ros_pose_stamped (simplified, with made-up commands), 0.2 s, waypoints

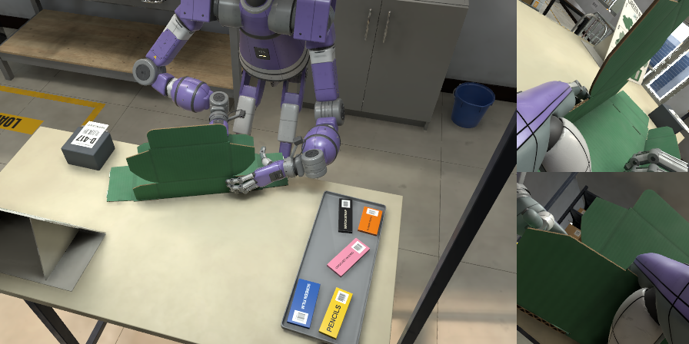R 440 -22 821, 70 22 -68, 65 20 74, 31, tips 15 14 124, 21 58 123, 4 62 124, -12 62 122. L 481 63 863, -40 -88 -26, -91 40 9, 96, tips 15 36 106, 21 -130 107, 4 -130 108, -13 -131 105. Base. Camera 1414 398 1916, -64 -20 -74, -28 96 -2
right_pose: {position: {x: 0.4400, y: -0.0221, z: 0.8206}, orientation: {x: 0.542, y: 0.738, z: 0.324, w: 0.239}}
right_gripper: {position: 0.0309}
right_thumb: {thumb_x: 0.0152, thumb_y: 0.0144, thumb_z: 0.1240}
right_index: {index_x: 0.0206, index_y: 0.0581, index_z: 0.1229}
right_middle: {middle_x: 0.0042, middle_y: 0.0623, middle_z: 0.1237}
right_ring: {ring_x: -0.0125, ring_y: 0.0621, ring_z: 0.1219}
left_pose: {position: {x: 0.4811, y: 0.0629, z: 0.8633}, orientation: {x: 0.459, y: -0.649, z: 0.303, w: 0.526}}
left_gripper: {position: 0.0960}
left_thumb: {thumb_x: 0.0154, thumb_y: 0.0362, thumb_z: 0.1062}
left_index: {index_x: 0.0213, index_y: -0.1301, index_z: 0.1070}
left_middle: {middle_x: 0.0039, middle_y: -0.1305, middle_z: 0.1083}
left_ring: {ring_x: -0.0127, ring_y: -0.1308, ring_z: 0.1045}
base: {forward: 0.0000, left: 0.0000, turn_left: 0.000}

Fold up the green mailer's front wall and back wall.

right_pose: {position: {x: 0.4442, y: -0.0218, z: 0.8224}, orientation: {x: 0.543, y: 0.736, z: 0.324, w: 0.241}}
right_gripper: {position: 0.0093}
right_thumb: {thumb_x: 0.0162, thumb_y: 0.0353, thumb_z: 0.1210}
right_index: {index_x: 0.0206, index_y: 0.0541, index_z: 0.1230}
right_middle: {middle_x: 0.0042, middle_y: 0.0583, middle_z: 0.1237}
right_ring: {ring_x: -0.0125, ring_y: 0.0611, ring_z: 0.1219}
left_pose: {position: {x: 0.4812, y: 0.0626, z: 0.8629}, orientation: {x: 0.459, y: -0.647, z: 0.303, w: 0.528}}
left_thumb: {thumb_x: 0.0158, thumb_y: 0.0369, thumb_z: 0.1061}
left_index: {index_x: 0.0206, index_y: -0.1273, index_z: 0.1091}
left_middle: {middle_x: 0.0030, middle_y: -0.1299, middle_z: 0.1084}
left_ring: {ring_x: -0.0126, ring_y: -0.1304, ring_z: 0.1044}
base: {forward: -0.0002, left: 0.0001, turn_left: 0.000}
